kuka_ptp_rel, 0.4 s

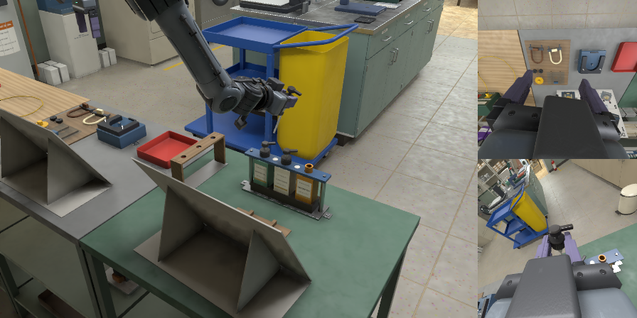R joints -54 69 -5 102 31 10 79, 376 -494 329, 92 16 -36, 6 -96 -28, 29. L joints -1 80 -22 131 -78 -22 131, 264 381 358, 0 0 -100, 0 -100 0, 94. Torso joints 779. Base. Camera -417 -1161 782, 58 62 -53, 73 -69 -1

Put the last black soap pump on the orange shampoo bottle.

R: PTP_REL {A1 16.64, A2 -6.98, A3 -8.35, A4 -21.51, A5 -1.88, A6 18.17, A7 -12.07}
R: GRIP(0.0)
